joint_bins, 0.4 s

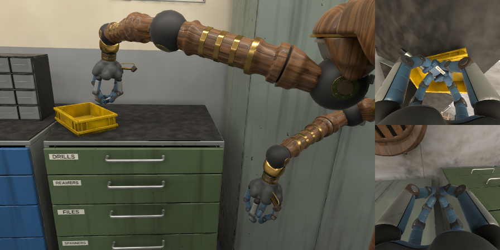R joints -14 68 -109 99 54 -74 78, 336 299 679, 12 12 -99, 70 69 17, 20, tips 0 -20 179, 20 0 179, 0 20 179, -19 0 179. L joints 72 106 -111 47 115 -70 34, 662 927 1080, 24 16 -96, -41 -88 -25, 35, tips 0 23 177, 34 -1 178, 0 -31 178, -36 0 178. Torso joints 274. Camera -518 647 1344, 95 -7 -31, -6 -100 3

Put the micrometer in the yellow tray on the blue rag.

128 128 128 128 128 128 128 27 128 128 128 128 128 128 128 128 128 128 128 128 132 124 122 117 122 139 174 26 128 128 128 128 129 128 128 128 128 129 128 128 128
